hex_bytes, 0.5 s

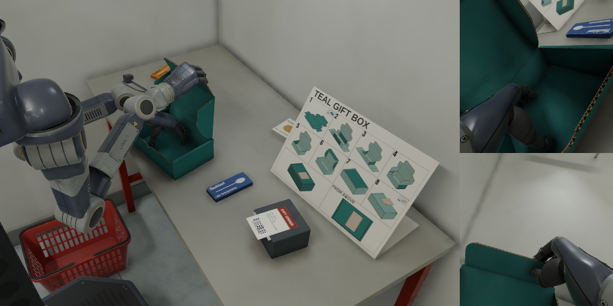R -109 704 1149, 37 57 73, 58 -76 30, 0, tips 15 38 123, 21 51 124, 6 51 125, -12 53 122, -27 59 110. L -212 959 1144, 1 100 1, -95 1 -32, 92, tips 15 7 124, 21 -98 125, 4 -101 124, -12 -99 122, -28 -99 105. Base. Camera 1774, 0 66 75, 100 0 0

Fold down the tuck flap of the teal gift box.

7F07777BA7CD8886D3FE87DC6EF8DC80D8A08637F984E8387F782C8117F9820800800800800800800800158800800800800800800800800800800800800800800800800800800
